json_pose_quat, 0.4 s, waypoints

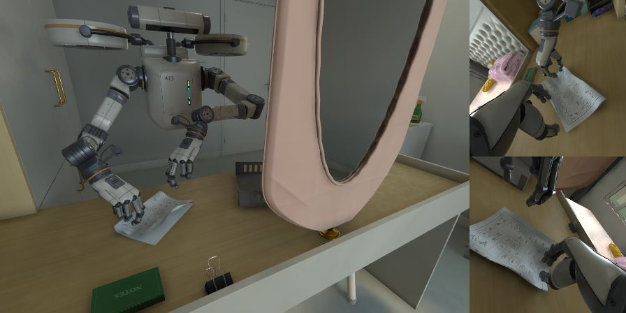R 489 -249 41, 3 3 -100, 68 73 4, 16, tips 15 32 124, 24 63 125, 6 62 125, -10 41 64, -22 39 58. L 439 -87 106, 1 -3 -100, -60 80 -3, 54, tips 15 -12 124, 24 -82 126, 6 -82 125, -10 -40 66, -21 -39 59. Camera 1089 -229 438, -83 43 -36, 45 89 2
{"right": {"position": [0.489, -0.249, 0.041], "rotation": [0.007, 0.368, 0.930, 0.017], "gripper": 0.016, "thumb": [0.015, 0.032, 0.124], "index": [0.024, 0.063, 0.125], "middle": [0.006, 0.062, 0.125], "ring": [-0.010, 0.041, 0.064], "little": [-0.022, 0.039, 0.058]}, "left": {"position": [0.439, -0.087, 0.106], "rotation": [0.001, -0.319, 0.948, -0.014], "gripper": 0.054, "thumb": [0.015, -0.012, 0.124], "index": [0.024, -0.082, 0.126], "middle": [0.006, -0.082, 0.125], "ring": [-0.010, -0.040, 0.066], "little": [-0.021, -0.039, 0.059]}}

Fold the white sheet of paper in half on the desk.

{"right": {"position": [0.454, -0.264, 0.081], "rotation": [0.007, 0.368, 0.929, 0.017], "gripper": 0.036, "thumb": [0.015, 0.022, 0.124], "index": [0.024, 0.073, 0.125], "middle": [0.006, 0.072, 0.125], "ring": [-0.010, 0.041, 0.065], "little": [-0.021, 0.039, 0.060]}, "left": {"middle": [0.006, -0.081, 0.125], "ring": [-0.010, -0.040, 0.065]}}
